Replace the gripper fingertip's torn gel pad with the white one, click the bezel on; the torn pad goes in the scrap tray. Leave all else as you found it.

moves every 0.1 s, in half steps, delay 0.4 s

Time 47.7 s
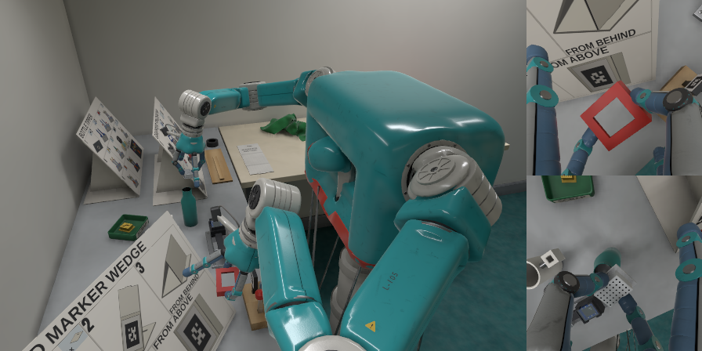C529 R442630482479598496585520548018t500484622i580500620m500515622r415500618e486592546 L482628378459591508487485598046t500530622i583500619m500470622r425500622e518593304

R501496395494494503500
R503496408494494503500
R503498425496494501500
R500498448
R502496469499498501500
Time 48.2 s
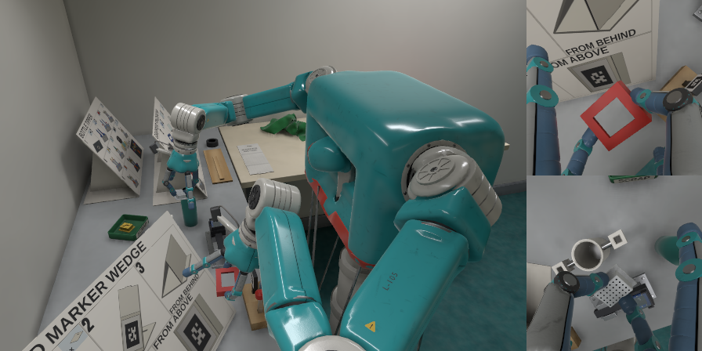C529 R441630456480598491582522552018t500484622i580500620m500515622r415500618e475596524 L482628378459591508487485598046t500530622i583500619m500470622r425500622e518593304

R503496486
hold
hold
hold
R501498501
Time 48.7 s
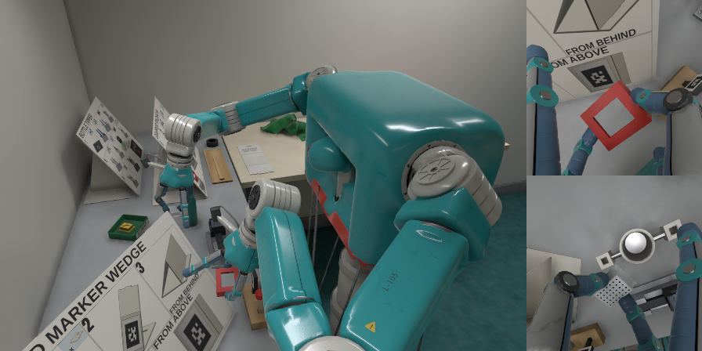C529 R442630440479597488580524555018t500484622i580500620m500515622r415500618e471597514 L482628378459591508487485598046t500530622i583500619m500470622r425500622e518593304

hold
R500498503
hold
hold
hold
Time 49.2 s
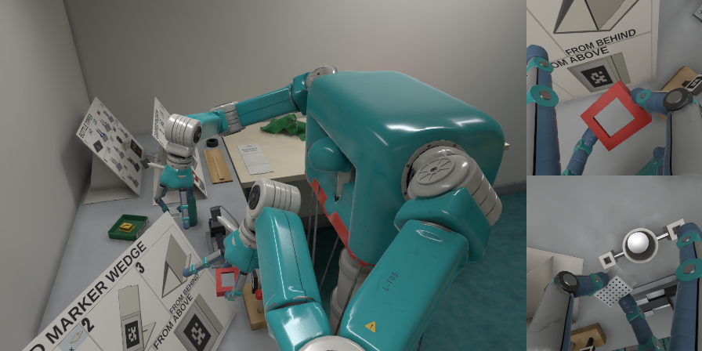C529 R442630440479597488580524555018t500484622i580500620m500515622r415500618e472597514 L482628378459591508487485598046t500530622i583500619m500470622r425500622e518593304

B499500496
B495500485
R503498500 B489500468
R506496503 L506496503 B483500453
B480499441
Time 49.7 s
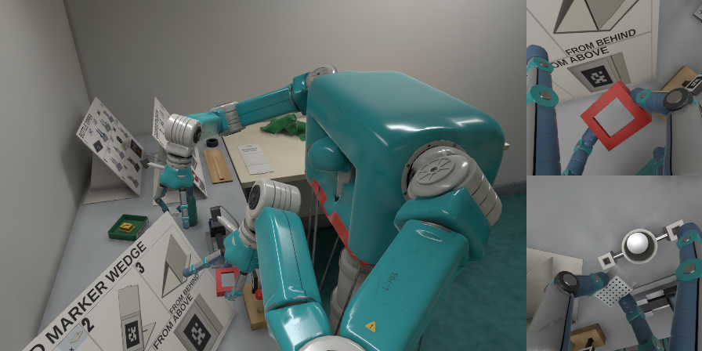C529 R441630441479597488580524555018t500484622i580500620m500515622r415500618e472597515 L482628378459591508487485598046t500530622i583500619m500470622r425500622e518593304

L501498501 B477497431
R499498501 L497498503 B476496423
B477495418
B479494419
B482492427
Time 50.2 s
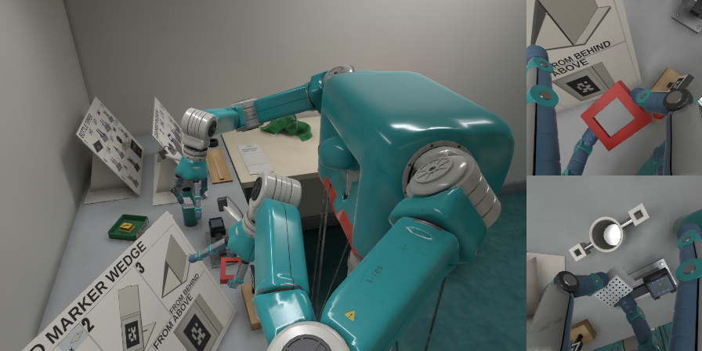C529 R452630456477597491587524544018t500484622i580500620m500515622r415500618e494597526 L484628388460591514500485599046t500530622i583500619m500470622r425500622e509593312

R500500500 B488490439
B495489457
L499498499
R497498497
R500496494 L503498494
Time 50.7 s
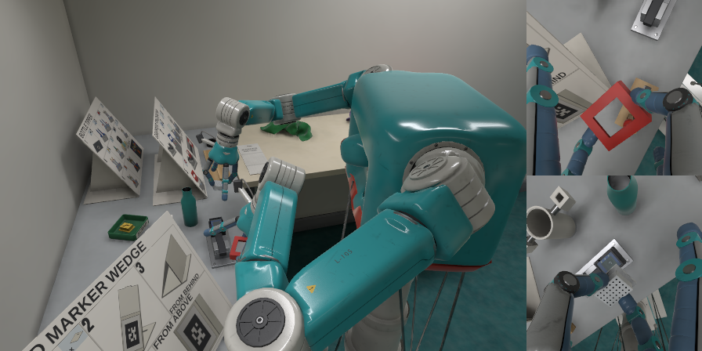C529 R471630478476597496594525525018t500484622i580500620m500515622r415500618e524597537 L489628405464591521520485597046t500530622i583500619m500470622r425500622e497593324

hold
hold
hold
hold
hold
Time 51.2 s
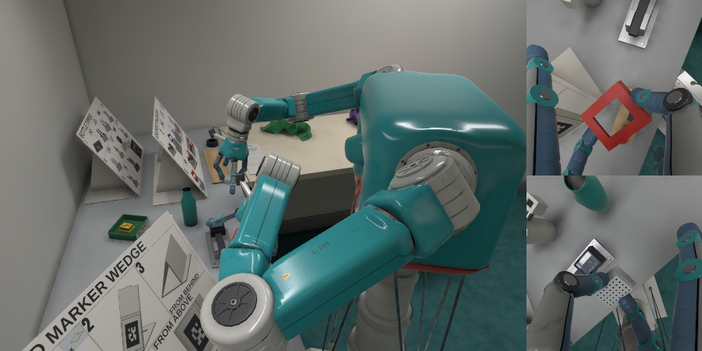C529 R473631481476597497595524521018t500484622i580500620m500515622r415500618e529597539 L488628408465591523525485596046t500530622i583500619m500470622r425500622e494593326

R498502493500500497500 B500500500
R491510483501498493500
R484522468504498487500
R474534452504498482500
R465546441504496476500
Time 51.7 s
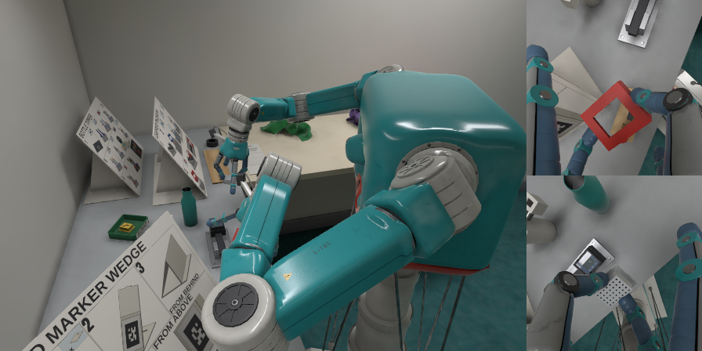C529 R473631481476597497595524521018t500484622i580500620m500515622r415500618e529597538 L488628408465591523525485596046t500530622i583500619m500470622r425500622e494593326

R465552438504494476500
R474554450501496482500
R485552469501498490500
R494542489501500496500
R500526497
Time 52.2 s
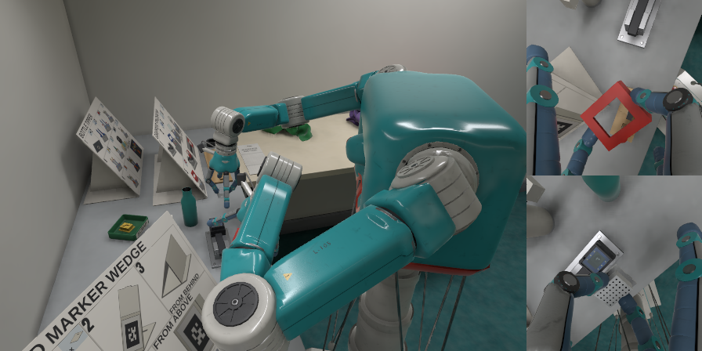C529 R467640470493600499597507524018t500484622i580500620m500515622r415500618e519596520 L488628408465591523525485596046t500530622i583500619m500470622r425500622e494593327

hold
R501500499
hold
L501498499
R503498500
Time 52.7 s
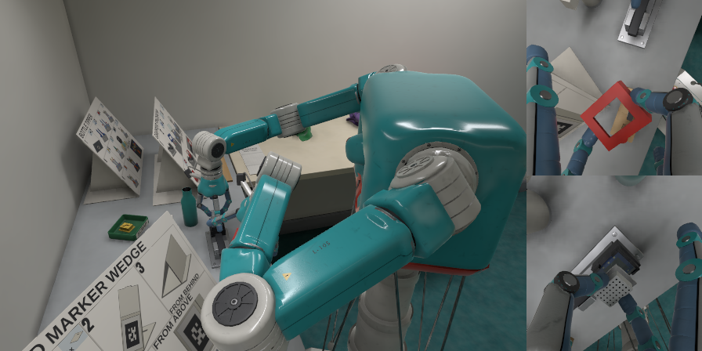C529 R464652464500600500597500525018t500484622i580500620m500515622r415500618e518598513 L488628408465591523525485596046t500530622i583500619m500470622r425500622e494593327

hold
R503500503
R502506507
R502512507
R503514506
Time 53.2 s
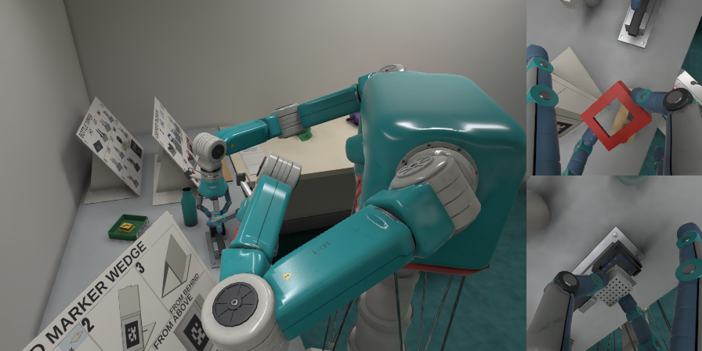C529 R464652464500600500597500525018t500484622i580500620m500515622r415500618e518599513 L488628408465591523525485596046t500530622i583500619m500470622r425500622e494593326

R503512503
R501512501
R500510500
R500510500
R503506500
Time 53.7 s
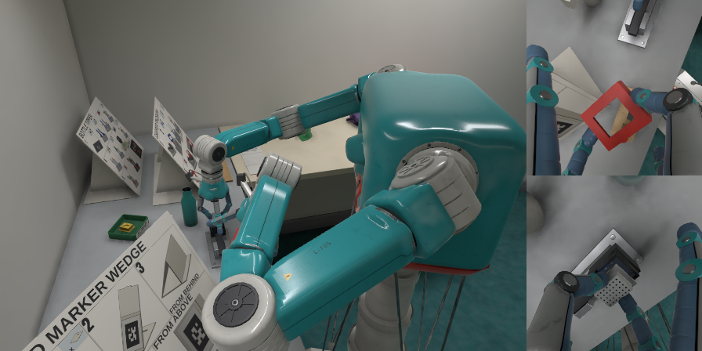C529 R464655466500600500597500525018t500484622i580500620m500515622r415500618e519600513 L488628408465591523525485596046t500530622i583500619m500470622r425500622e494593326

hold
hold
hold
Rt500506497m500490495
R503498500t500499500m500499500
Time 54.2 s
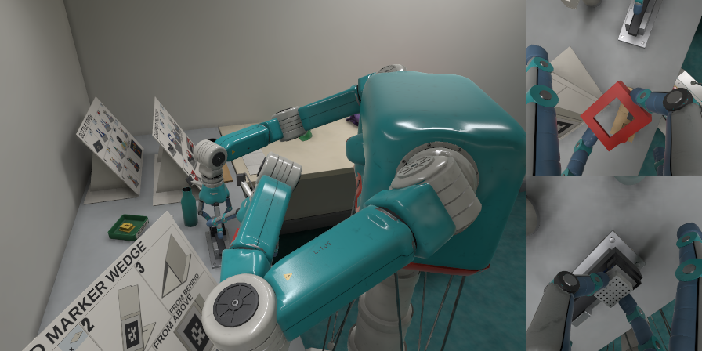C529 R464658466500600500597500526018t500484622i580500620m500515622r415500618e519601513 L488628408465591523525485596046t500530622i583500619m500470622r425500622e494593326

Rt500499500m500501500
R500498500t500498500m500503500
Rt500497500m500504500
R501496499t500494500i505500497m500508500r497500498
R501488499i510500494r495500496
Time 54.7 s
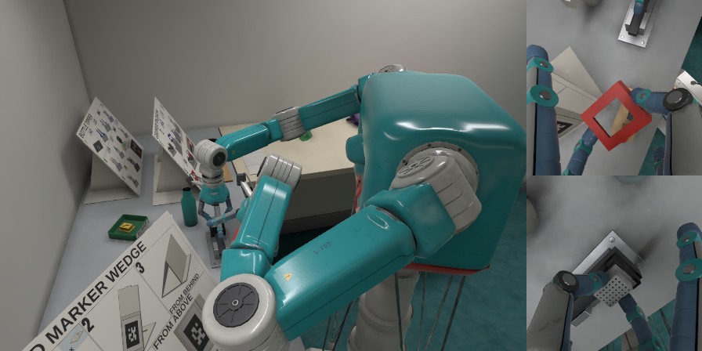C529 R464657466500600500597500526020t500482623i580500620m500515623r415500618e519601513 L488628408465591523525485596046t500530622i583500619m500470622r425500622e494593326

R503478500t500497500i510500493
R501460501i509500494r491500493 Lt500466481m500547464
R500442503i507500495r491500492 L501498501
R502428516500496503500i506500495 L499498510500498500500
R503424537502494507500i504500496r494500495e504478542 L496502518499496499500
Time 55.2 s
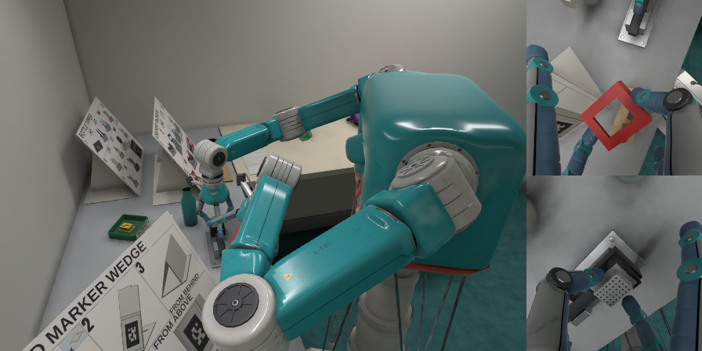C529 R464656466500600500597500526034t500476623i588500616m500523623r413500616e519600513 L488628408465591523525485596046t500530622i583500619m500470622r425500622e494593326

R504432565503490511500i503500497r497500497 L488508536496492499500
R506446583505488515500r497500497 L480512553496488499500
R506452592506486517500r498500498 L473518571496484499500
R506452592506486517500 L469520584493480499500
R506452592506484517500 L466524590493478499500
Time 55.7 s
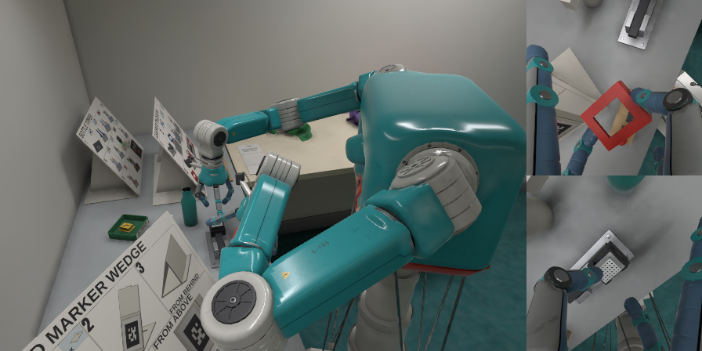C529 R464639473495600501595505530036t500475623i593500611m500524623r406500610e519594523 L486629412465591521521486597046t500530622i583500619m500470622r425500622e492595332

R506452592507486515500 L465522591494478500500
R506450592509486517500 L465524591494478500500
R507452590509486517500 L466524590494478500500
R506454592509486517500e551480557 L466524590494478500500
R506454589509486514500 L465524591494478503500
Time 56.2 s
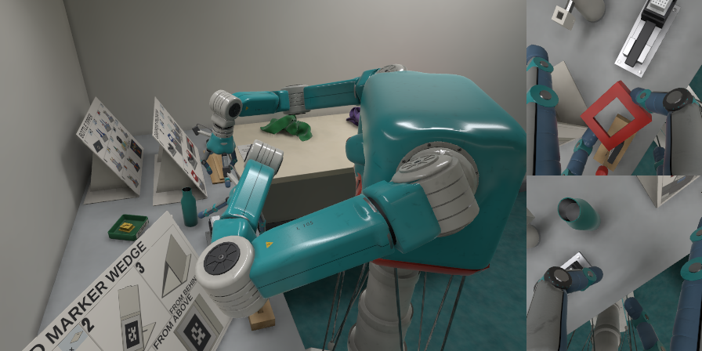C529 R465628496479598504589517542036t500475623i594500611m500524623r404500609e529588544 L478635431464593510505491599046t500530622i583500619m500470622r425500622e487597359

R504460576507490513500 L463524590494478503500
R504466559506492511500 L465524586496480504500
R505476541506494508500 L474532564497486503500
R503484525503496506500 L484538543499490501500
R502490510 L490534519
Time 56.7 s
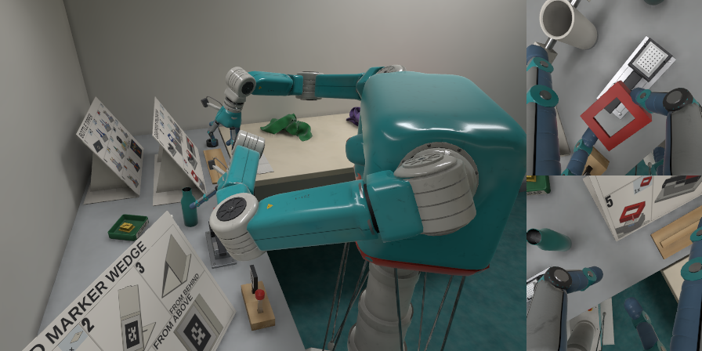C529 R465616520464593508580526554036t500475623i594500611m500524623r404500608e542581559 L469643456463593497484498599046t500530622i583500619m500470622r425500622e492595389

L497522506
L500510500501500501500
R503498500
hold
hold
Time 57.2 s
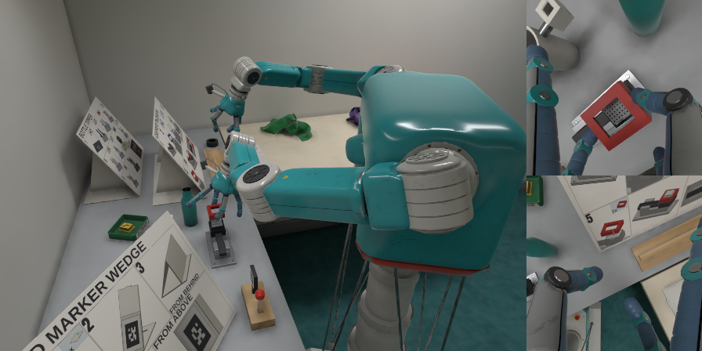C529 R465612528459591509576529558036t500475623i594500611m500524623r404500608e546579562 L463652468463592490474500597046t500530622i583500619m500470622r425500622e500594404

hold
R501502499
R501512499e500510500 L503496500e499512499
R501522499e499518501 Le494520497
R501528501e500524503 Le490522496
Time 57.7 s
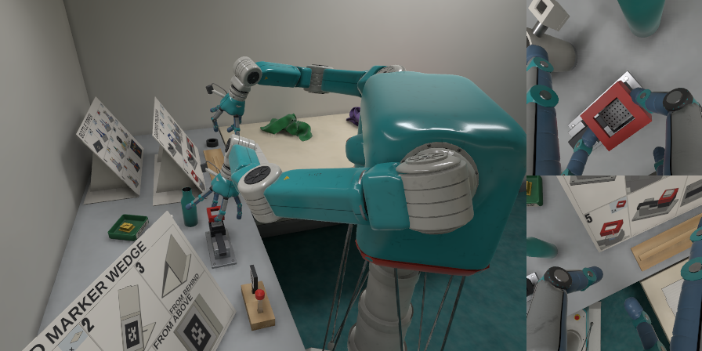C529 R465612528459591509576529558036t500475623i594500611m500524623r404500608e546579562 L463653468463592490474500597046t500530622i583500619m500470622r425500622e500594404

R501528501e500526503 Le489518497
R501526499e499526501 L501496501e490518499
R501518499e499518501 Le494514500
R501510499 L501498499
R503502500
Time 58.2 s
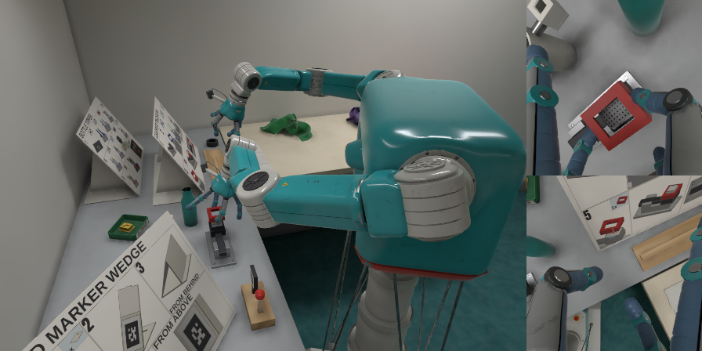C529 R465619528459591510576528558036t500475623i594500611m500524623r404500608e547584562 L463653468463592490474500597046t500530622i583500619m500470622r425500622e499599403

hold
hold
hold
L503502494
L504508490
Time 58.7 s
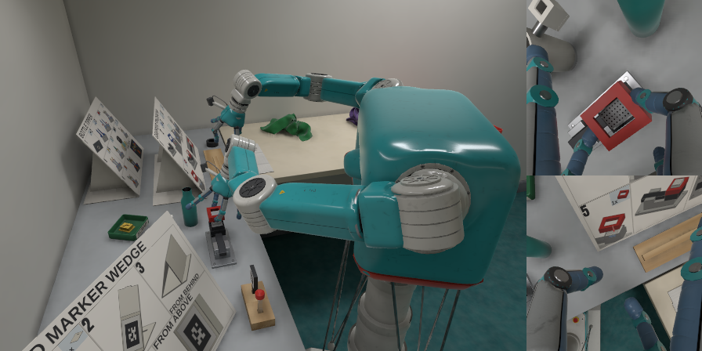C529 R465622528459591509576529558036t500475623i594500611m500524623r404500608e547587563 L463653468463592490474500597046t500530622i583500619m500470622r425500622e498600403

L503516491
L503522497
L503524500500502500500
L501520499
L501518499
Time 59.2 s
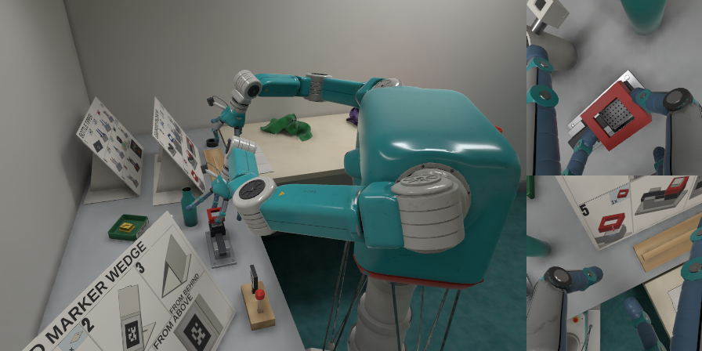C529 R465622528459591509576528558036t500475623i594500611m500524623r404500608e547587563 L463654467463592490474500597046t500530622i583500619m500470622r425500622e498602402

L500516500
L500514500
L501520499
L501524499
L501526499t500465479m500546467
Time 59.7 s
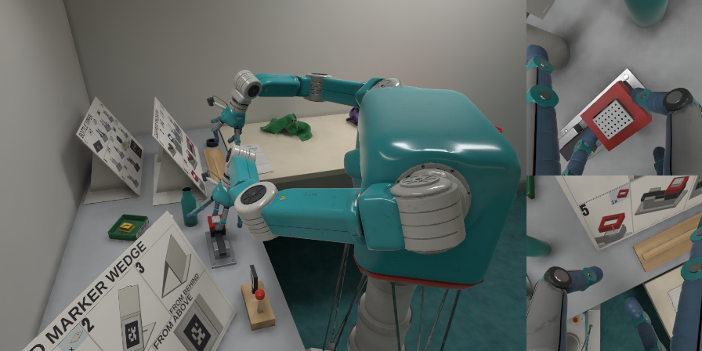C529 R465622528459591510576528558036t500475623i594500611m500524623r404500608e547587563 L464660467462592491475500597046t500530622i583500619m500470622r425500622e499604402

L500520500
L501512499
L501504499
L501500499
L501496499
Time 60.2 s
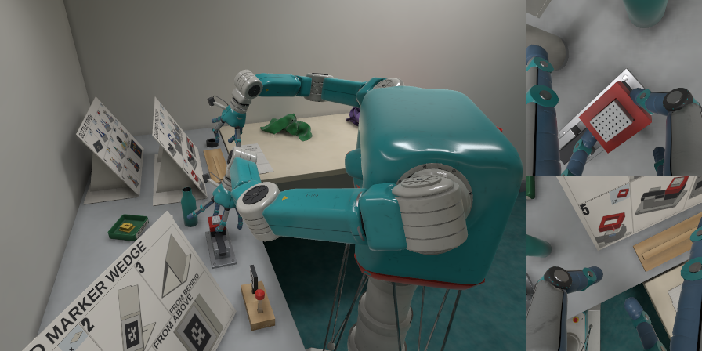C529 R466622528459591510576529558036t500475623i594500611m500524623r404500608e547587563 L464661467461592491475499597046t500529622i583500619m500469621r425500622e499604402

L501492499
L501492499
hold
hold
L501494499t500481492i501500499m500528488
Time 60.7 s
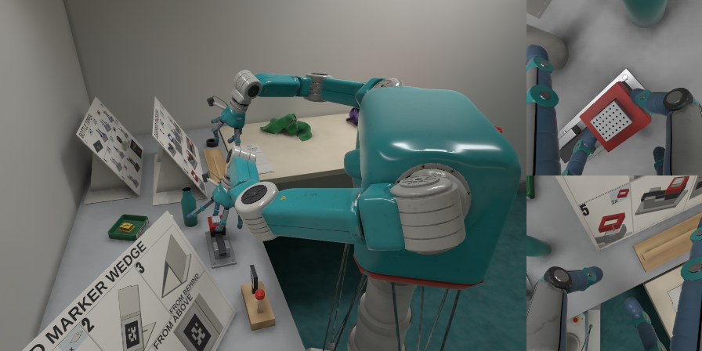C529 R465622528459591509576528558036t500475623i594500611m500524623r404500608e547587563 L464660467463592491475500597046t500529622i583500619m500469622r425500622e499604402

Lt500499500i501500500m500501500
L501496499t500501500m500499500
Lt500502500i501500499m500498500
Lt500503500m500497500
L501496499t500507500i504500497m500494500r494500497
L503486500t500508500i509500494m500493500r489500495
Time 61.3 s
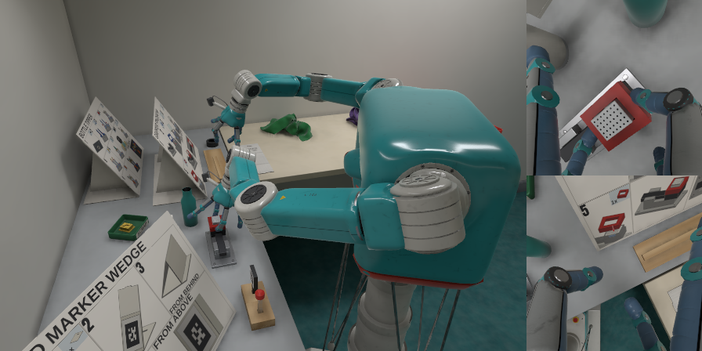C529 R465622528459591509576529558036t500475623i594500611m500524623r404500608e547587563 L464660467463592491475500597050t500532622i582500619m500467623r425500622e499604402

L503472500t500506500i511500492r485500491
L504454501t500503501i509500493
L509438503r491500494e489480500
L520422505i503500497m500499501e489476500
L530414507i503500497r496500497e487460504
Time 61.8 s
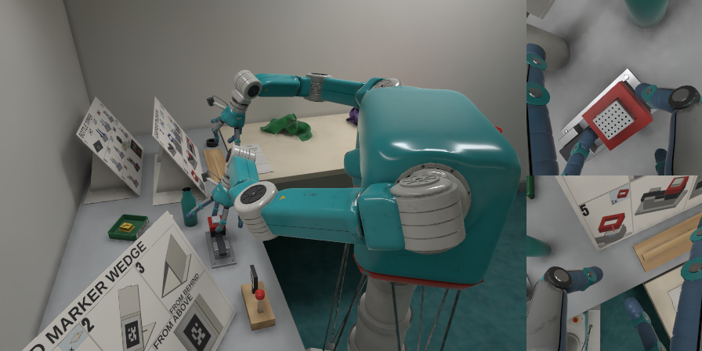C529 R465622528459591509576528558036t500475623i594500611m500524623r404500608e547587563 L464658467463592491475500597064t500539622i588500615m500462623r418500618e498603401

L533414509r496500497e489446509
L531424508i506500495e490444507
L524446504e493458507
L514466503e496470504
L507484501i502500498
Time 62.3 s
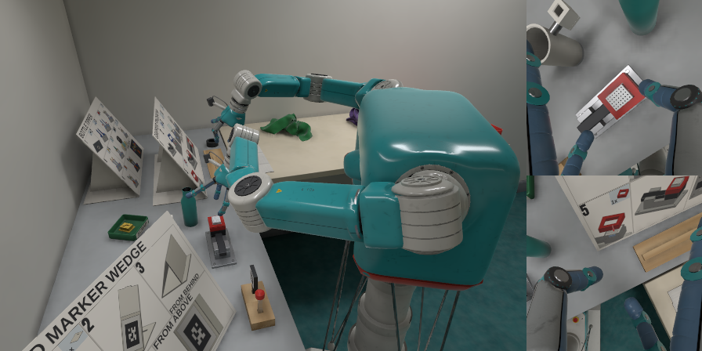C529 R465622528459591509576528558036t500475623i594500611m500524623r404500608e547587563 L468640468462592491475499597068t500541623i592500612m500459623r407500611e494593402

hold
hold
hold
Li502500498
L503498500
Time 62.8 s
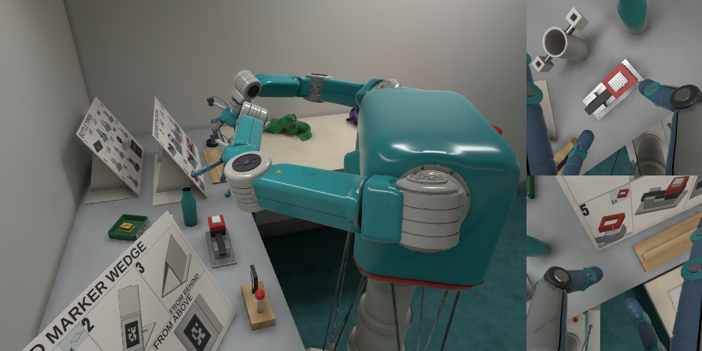C529 R465622528459591509576528558036t500475623i594500611m500524623r404500608e546587563 L472630469462592491475500597068t500541623i596500609m500459623r404500608e493586402

hold
L503498500
hold
hold
hold
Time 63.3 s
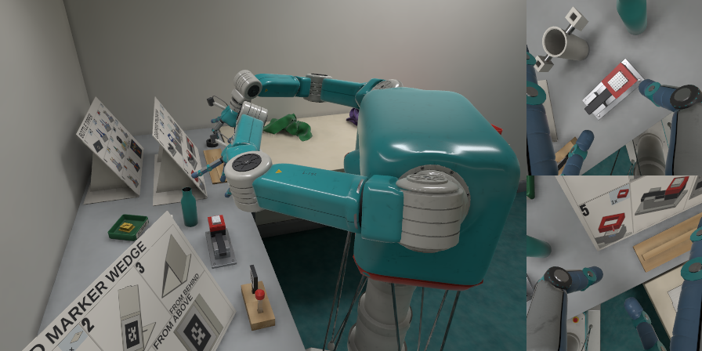C529 R465622528459591509576528558036t500475623i594500611m500524623r404500608e547587563 L472630469463592491475500597068t500541623i595500610m500459623r404500608e493587402

hold
hold
hold
hold
hold
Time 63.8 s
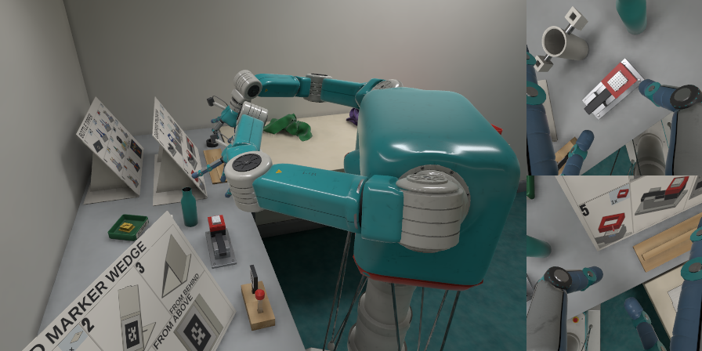C529 R465622528459591509576528558036t500475623i594500611m500524623r404500608e547587563 L472630469463592491475500597068t500541623i595500610m500459623r404500608e493587402

hold
hold
hold
hold
hold
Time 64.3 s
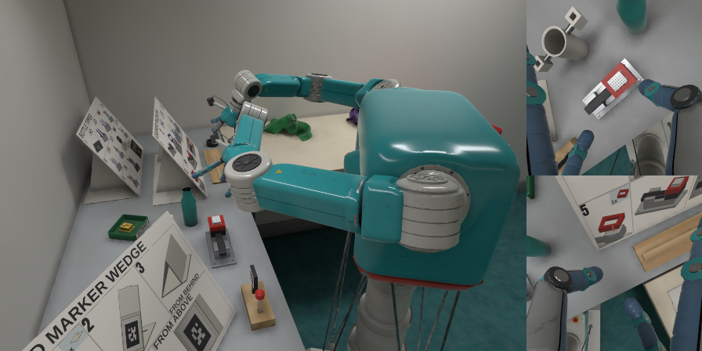C529 R465622528459591509576528558036t500475623i594500611m500524623r404500608e547587563 L472630469463592491475500597068t500541623i595500610m500459623r404500608e493587402

hold
hold
hold
hold
hold
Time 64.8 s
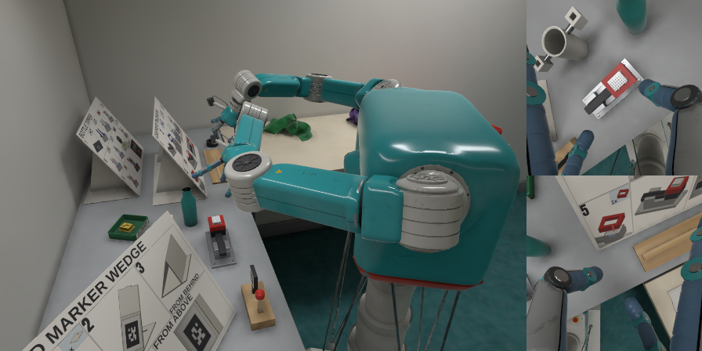C529 R465622528459591509576528558036t500475623i594500611m500524623r404500608e547587563 L472630469463592491475500597068t500541623i595500610m500459623r404500608e493587402

done
